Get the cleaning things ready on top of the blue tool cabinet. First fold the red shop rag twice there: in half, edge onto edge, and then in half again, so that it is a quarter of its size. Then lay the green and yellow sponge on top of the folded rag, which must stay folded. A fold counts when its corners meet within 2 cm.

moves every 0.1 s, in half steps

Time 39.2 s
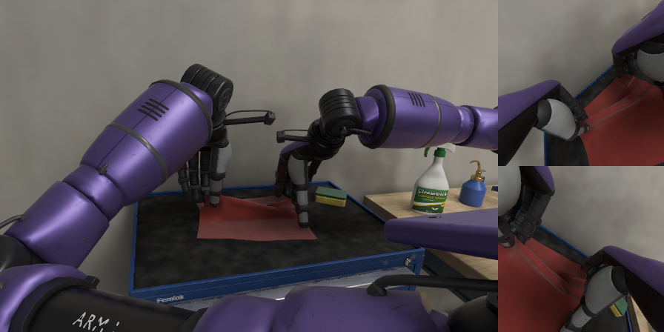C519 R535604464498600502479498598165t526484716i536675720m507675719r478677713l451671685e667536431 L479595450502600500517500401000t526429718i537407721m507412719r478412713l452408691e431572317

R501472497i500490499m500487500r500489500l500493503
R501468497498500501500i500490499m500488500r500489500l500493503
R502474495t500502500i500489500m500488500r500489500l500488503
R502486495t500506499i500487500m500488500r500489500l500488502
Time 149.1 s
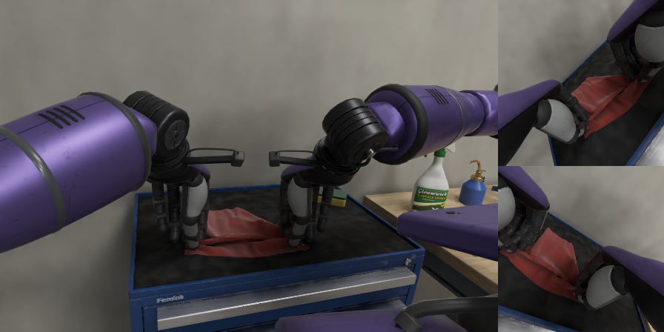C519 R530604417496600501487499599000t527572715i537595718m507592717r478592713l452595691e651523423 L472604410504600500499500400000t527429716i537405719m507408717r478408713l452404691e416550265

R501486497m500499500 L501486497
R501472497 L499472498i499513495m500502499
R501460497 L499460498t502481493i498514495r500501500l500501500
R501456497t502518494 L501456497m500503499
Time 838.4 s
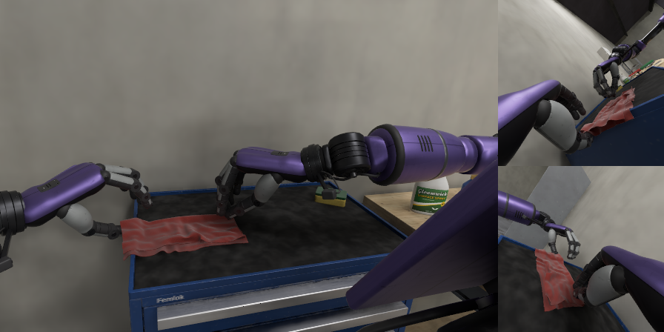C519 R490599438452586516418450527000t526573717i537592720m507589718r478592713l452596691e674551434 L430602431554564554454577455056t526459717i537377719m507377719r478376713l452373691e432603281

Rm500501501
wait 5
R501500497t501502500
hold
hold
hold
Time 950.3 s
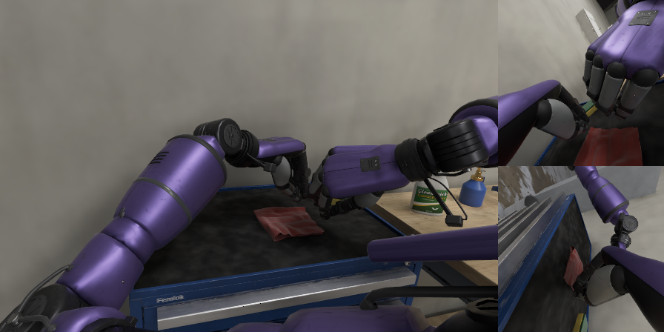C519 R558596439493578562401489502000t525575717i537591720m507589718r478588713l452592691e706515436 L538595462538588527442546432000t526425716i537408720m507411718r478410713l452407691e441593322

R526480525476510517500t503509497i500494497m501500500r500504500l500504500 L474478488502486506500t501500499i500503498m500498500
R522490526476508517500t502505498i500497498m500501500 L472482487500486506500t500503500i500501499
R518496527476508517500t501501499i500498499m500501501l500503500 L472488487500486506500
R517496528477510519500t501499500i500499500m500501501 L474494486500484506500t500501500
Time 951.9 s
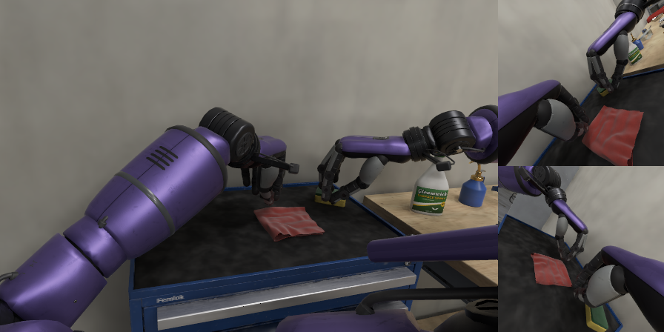C519 R562594459462591516416459536000t525572717i538592720m507591719r478592713l452596691e742540436 L518594453514593535467538414000t525428717i537408720m507410719r478408713l452405691e430585306

Lt501498500
Rt501502500
R501500496502500499500
R499498496508498497500 L507498489504502499500
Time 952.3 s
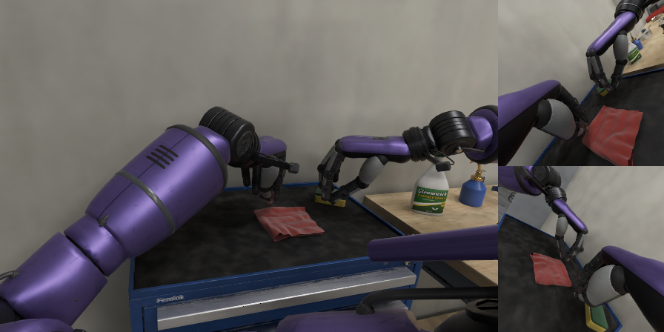C519 R562594460463591517416459536000t525573717i537592720m507591719r478592713l452596691e741541436 L518594453514593535466537414000t525427717i537408720m507410719r478408713l452405691e431585306

R495498498513494495500 L512498481508504497500
R493500498519492493500 L515500471511504496500
R490502502523490492500 L518500468512504493500
R488504502524490491500 L522502466512506493500
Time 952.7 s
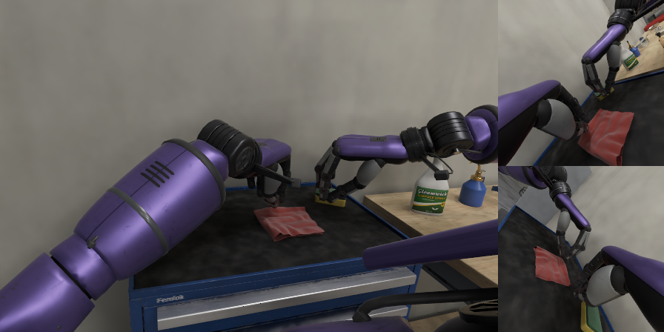C519 R561594461466590528412459524000t525573717i537592720m507591719r478592713l452596691e739538436 L522593447518589542465546418000t525427717i537408720m507410719r478408713l452405691e429587299

R485504501524490491500 L520504467512508493500
R485506501524490491500 L519504465512508493500
R484508504524490491500 L519506465512508493500
R483510506523490492500 L520510467511508494500
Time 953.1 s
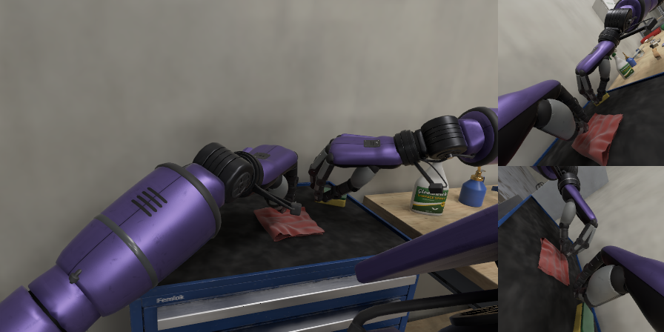C519 R558595463470586542408463510000t525573717i537592720m507591719r478592713l452596691e734536437 L526594441524583550463556426000t525427717i537408720m507410719r478408713l452405691e427590287

R483514506523490494500 L517512470508506493500
R485520505519490495500 L515516477
R488522502514492497500 L509516484
R492516501510494498500 L507512491
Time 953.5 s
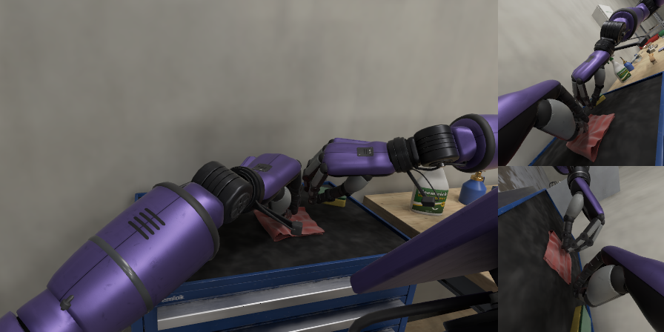C519 R554599466470581551406466499000t525573717i537592720m507591719r478592713l452596691e729537438 L529597437527581552463559428000t525427717i537408720m507410719r478408713l452405691e427592280

R496514499506496500500 L505510492
R497512497 L504512494500500500500t501499499
R499512498 L502516495
R499510496 L501516497
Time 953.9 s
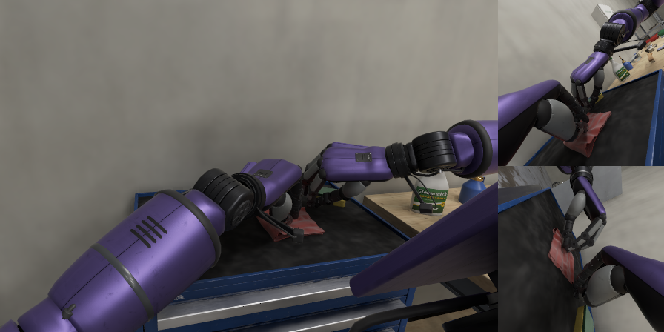C519 R554602466470580552406466497000t525573717i537592720m507591719r478592713l452596691e729539438 L530600436527581552463559428000t525428716i537408720m507410719r478408713l452405691e427594279

R499508496 L499510498t501499500
R496502495 L501504497t502490497i500508498m500504499r500504500l500504500
R494500496 Lt503481494i499512496m501506498
R494498496 L501500497t503477492i499515495m501507498
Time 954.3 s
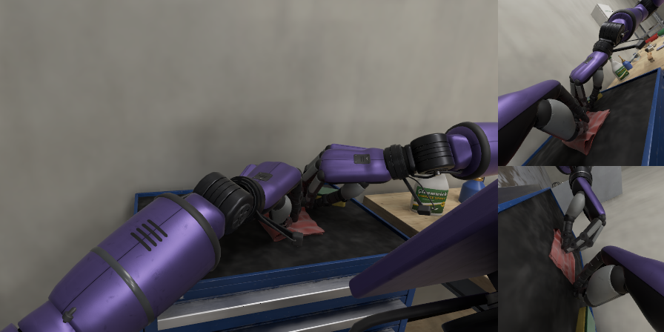C519 R553603466469580552406466497000t525573717i537592720m507591719r478592713l452596691e728541438 L530602437527581552463559428000t525426716i538409720m507412718r478411713l452408691e427594279

R492500495 Li498514495l500501500
R492498495t501501500
R492498495i500495500r500496500l500496500 Lm500505497
R492498495t502510497i499491498m500498499 Lt504479492
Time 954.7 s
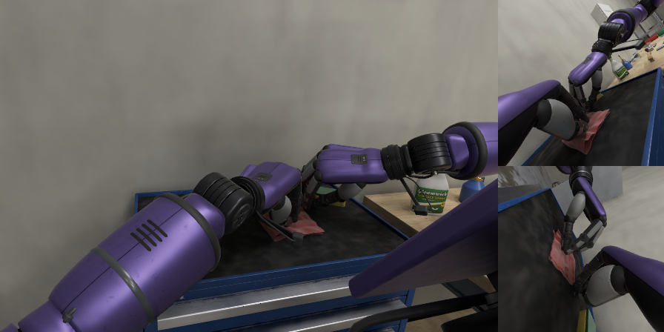C519 R551603465470580552406466498000t525572717i537591721m507591719r478590713l452594691e726541439 L530602437527581552463559428000t525425716i537409720m507412719r478412713l452409691e427594279

R494498494t503519493i499486495m500495497e484500502
R494498494t504524491i498485494m500494497e484500502
R492496495 Le502498516
R492498495t504522492i498485494
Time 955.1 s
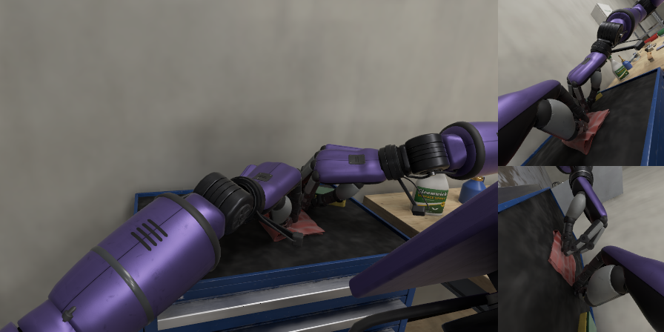C519 R549603465470580552406466498000t524575716i537591720m507589718r478588713l452592691e724540439 L529602437527581552463559428000t525425716i537409720m507412718r478412713l452409691e427594279

R494496494
Rm501496498
R499498496
hold
Rm500496498
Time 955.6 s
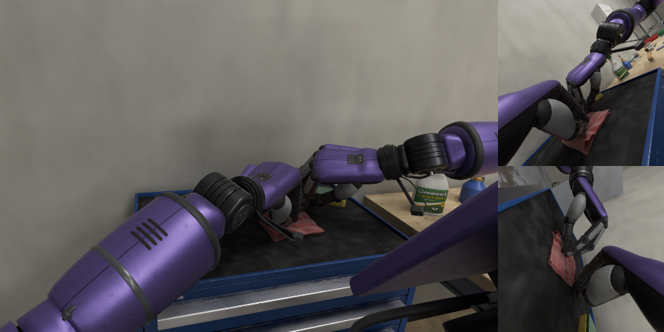C519 R548603464470580552406466498000t525575716i537591720m507589718r478588713l452592691e723540439 L530602437527581552463559428000t525425716i537409720m507412718r478412713l452409691e427593279

hold
hold
hold
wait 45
R501494497
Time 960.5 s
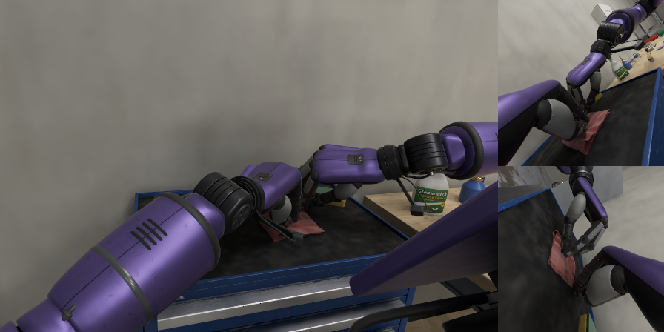C519 R548603464469580552406466498000t525575716i537591720m507589718r478588713l452592691e723540439 L530602437527581552463559428000t525425716i537409720m507412718r478412713l452409691e427593279

R504490499
R509482501
R515478501
R525474504
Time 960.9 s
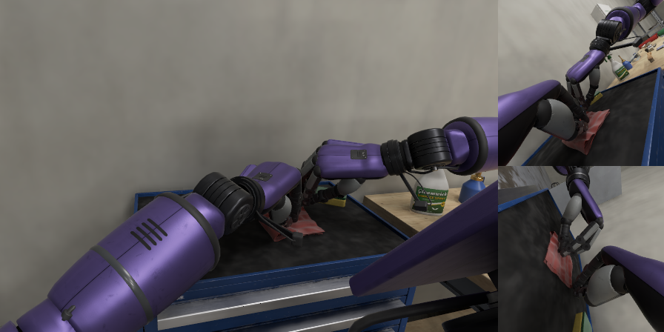C519 R550600465469580552406466497000t525575716i537591720m507589718r478588713l452592691e725538439 L530602437527581552463559428000t525425716i537409720m507412718r478412713l452409691e427593279

R532474505
R533476509
R528484507
R516492503t503514495i499491496m500498499r500504500l500504500
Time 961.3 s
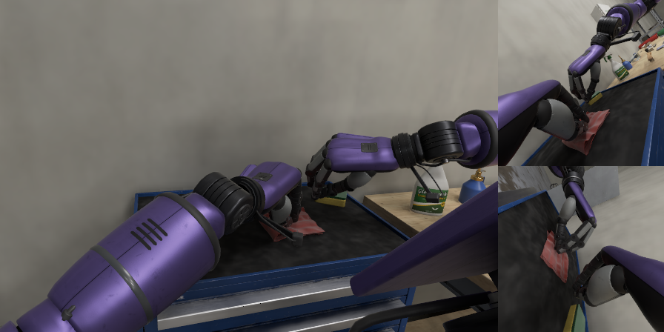C519 R557595467469580552406465497000t525575716i537591720m507589718r478588713l452592691e732534437 L530602437527581552463559428000t525425716i537409720m507412718r478412713l452409691e427593279

Rt503509497i499494497m500499500
Rt502504498i500497498m500501500
Rt501500499i500499499m500501500
Rt501498500i500499500
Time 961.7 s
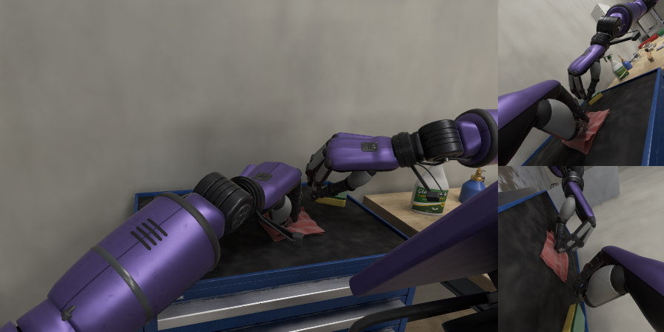C519 R557595467469580552406466497000t525574716i538592720m507591718r478592713l452595691e732533437 L530602437527581552463559428000t525425716i537409720m507412718r478412713l452409691e427593279

Ri500499500
hold
hold
hold
hold
Rt501501500
hold
hold
Ri499498499
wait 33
Ri500499500
hold
hold
Ri500498499
hold
hold
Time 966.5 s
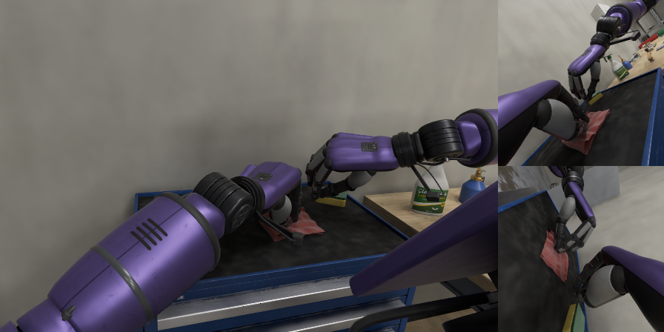C519 R557595467470580552406466498000t525573717i537592720m507591718r478592713l452596691e732533437 L530602437527581552463559428000t525425716i537409720m507412718r478412713l452409691e427593279

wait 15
Rt501502500
hold
hold
hold
hold
hold
hold
hold
hold
hold
hold
Re491528503
Re495548504
Re497556503
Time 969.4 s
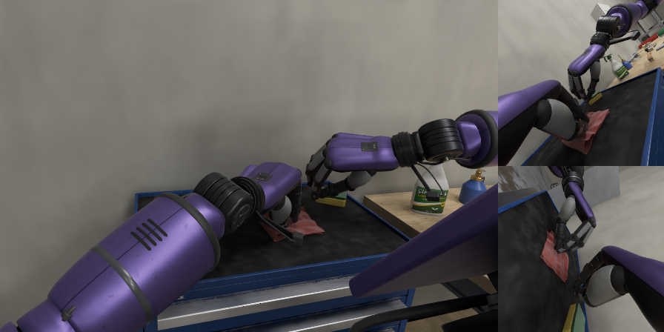C519 R557595467470580552406466498000t525573717i537593720m507591718r478592713l452596691e732537437 L530602437527581552463559428000t525425716i537409720m507412718r478412713l452409691e427593279

Re494558502
Re490560502
Re494564500
Re491564499
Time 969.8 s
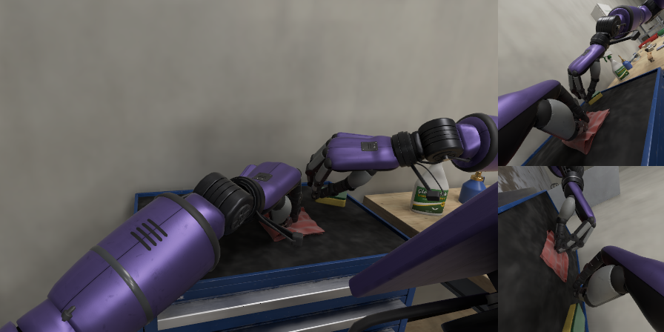C519 R557595467470580552406466498000t525573717i537593720m507591718r478592713l452596691e732548438 L529602437527581552463559428000t525425716i537409720m507412718r478412713l452409691e427593279

Re490560497
hold
R501500497503500501500
hold
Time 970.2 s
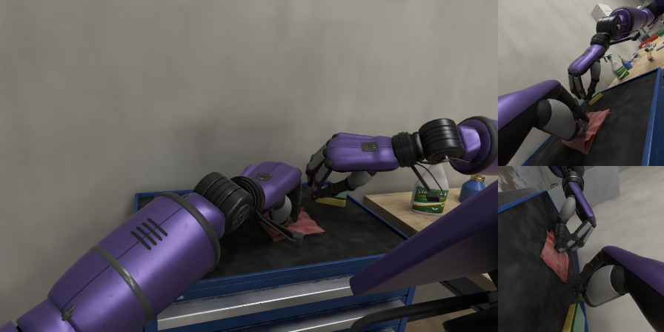C519 R557595467469580552406466497000t525573717i537593720m507591718r478592713l452596691e732555437 L530602437527581552463559428000t525425716i537409720m507412718r478412713l452409691e427593279

R501498496
hold
hold
hold
hold
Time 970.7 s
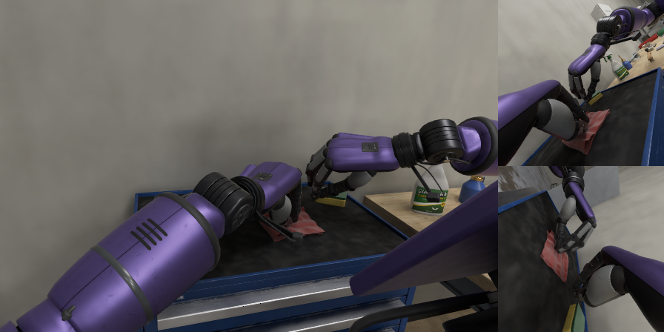C519 R557595467469579552406466497000t525573717i537593720m507591718r478592713l452596691e732555437 L530602437527581552463559428000t525425716i537409720m507412718r478412713l452409691e427593279

hold
R494498494495500504500 L501486497
R485500488488500509500e492506501 L501474497500502500500
R478502487481498513500e496500501 L498470501500508500500
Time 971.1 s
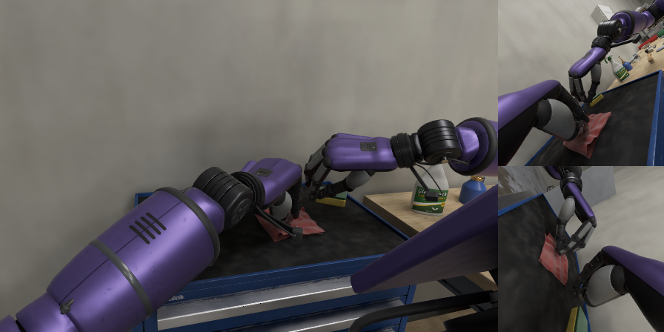C519 R554595466466581548408462499000t525573717i537593720m507591718r478592713l452596691e732556437 L530599437528581552462559429000t525425716i537409720m507412718r478412713l452409691e427592279

R476504486478498516500e496514499 L491474505501512497500
R478504487479500518500e497532497 L480482514502516495500
R481506488481500518500e498540494 L468490522502518495500t503487496i499509496m500501499r500496500l500496500e497486522
R486506490481498518500e500544494 L462494531502520493500t502492497i499506497m500500499e510516535
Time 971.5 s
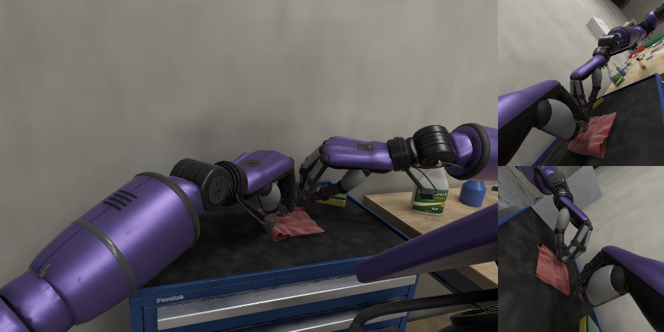C519 R549596462456583534413451505000t525573717i537593720m507591718r478592713l452596691e732559437 L526596440536580548454560435000t525425716i537409720m507411718r478410713l452407691e424585281

R487510494481498518500e504544492 L462496535502520493500t501497498i500503498m500499500e523542545
R490512497480496520500e505544492 L464498541504518492500t501501500i500501500m500499501e531552557
R492512495480496522500e507542491 L466498542502518493500t501502500i500501500m500499501
R495512498482496519500 L477504536500514494500
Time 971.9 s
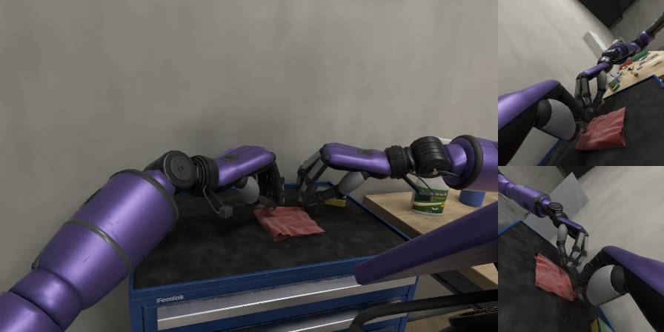C519 R546599461444580520420441511000t525573717i537593720m507591718r478592713l452596691e735567435 L519595448547577543447564444000t525428716i538408720m507410719r478408713l452405691e428592289

R497510499485498516500 L489508529
R500506500488498513500e500500500 L497514520500498500500
R501504497493500509500e497486503 L498510511
R501502497495500504500t501501499 L498508505t501499500
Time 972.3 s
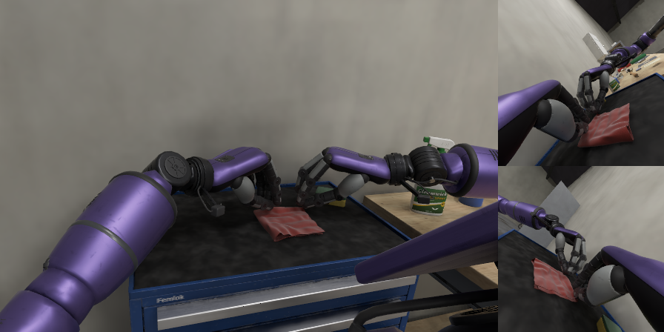C519 R545600461437576513425436515000t525573717i537593720m507591718r478592713l452596691e737569434 L518598453549577542447564445000t525428716i538408720m507410719r478408713l452405691e432596294

R500502494498500501500
R501498496t501501500
hold
hold
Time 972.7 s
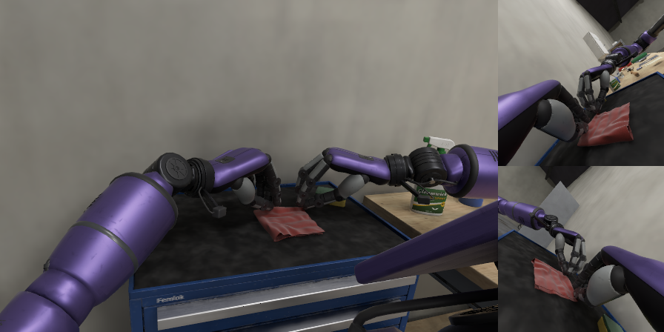C519 R545600461437576513425435515000t525573717i537592720m507591718r478592713l452596691e737569434 L518598453548577543447564444000t525428716i538408720m507410719r478408713l452405691e431596294

Lt501498500i499502499
R500500494
R499500492
R497500492
R497500492
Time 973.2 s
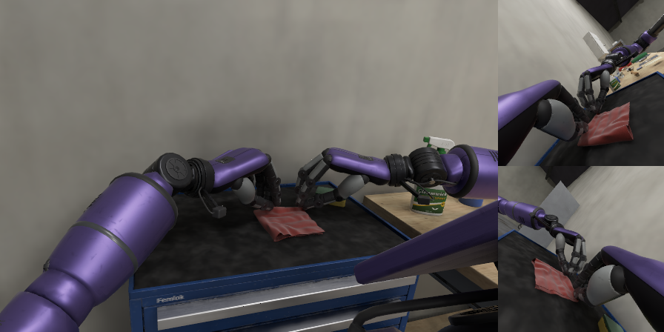C519 R545600461437576513425435515000t525573717i537592720m507591718r478592713l452596691e737570434 L518598453548577543447564444000t525427717i537408720m507410719r478408713l452405691e431596294

hold
hold
R500506494 L502500499
R502512495 L502504499t501499500
